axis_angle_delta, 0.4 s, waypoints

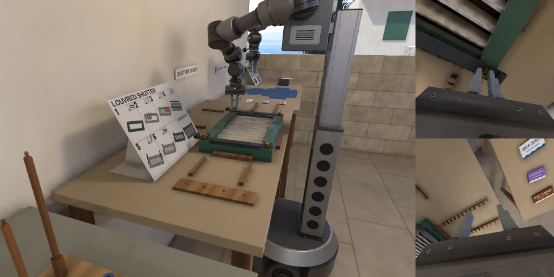R 371 -472 240, 0 0 -100, -29 -96 0, 54. L 384 -44 81, 0 0 -100, 97 25 0, 14. Base. Camera 31 1357 446, 32 -87 -37, -94 -35 0

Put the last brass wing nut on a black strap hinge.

right position: 0.0 0.0 0.0
left position: -0.1 -0.1 -0.1; rotation: -0.01 -0.01 -1.00 21.8; gripper: 0.0
base: 0.0 0.0 0.0
